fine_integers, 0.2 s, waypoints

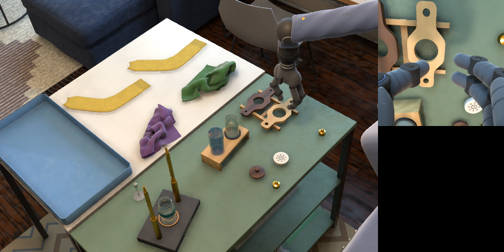R 823 -377 124, 0 0 -100, -99 -17 0, 34, tips 0 -29 176, 15 28 178, -15 28 178. Camera -234 614 1576, 60 -31 -73, -56 -82 -11
82297,-37673,12402,24037,-20212,32,3435,0,-2901,17642,1517,2805,17834,-1517,2764,17757

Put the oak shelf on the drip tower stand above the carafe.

82298,-37670,7402,23992,-20250,48,3362,0,-2904,17611,1517,2796,17839,-1517,2796,17766
